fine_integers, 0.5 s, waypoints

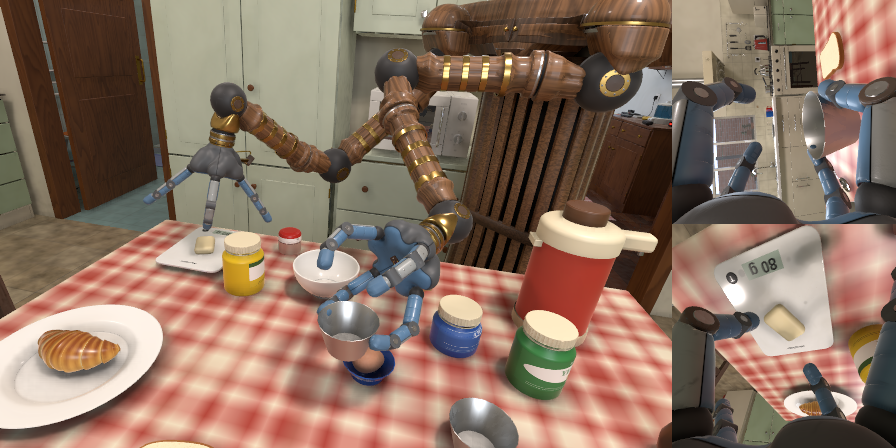R 830 -240 111, 23 -1 -97, 31 95 6, 91, tips 0 -55 179, 146 0 158, 0 55 179, -141 0 162. L 780 312 186, 96 26 -13, 9 -71 -70, 111, tips 0 70 179, 61 0 178, 0 -61 178, -67 -2 179. Camera 1052 665 493, -51 -76 -40, -84 54 6
82961,-23981,11140,4707,28720,418,9069,0,-5546,17912,14586,2,15760,4,5483,17928,-14088,2,16218,77956,31205,18586,-19044,5048,-14929,11100,0,6979,17887,6079,0,17810,-1,-6081,17809,-6704,-194,17884

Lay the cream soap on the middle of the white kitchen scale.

81892,-24055,14087,4618,28079,592,9066,0,-5550,17907,14579,2,15765,4,5495,17922,-14635,2,15697,73683,37864,19622,-18768,1368,-12527,10782,0,6713,17831,6076,0,17788,-1,-6081,17788,-6222,161,17856
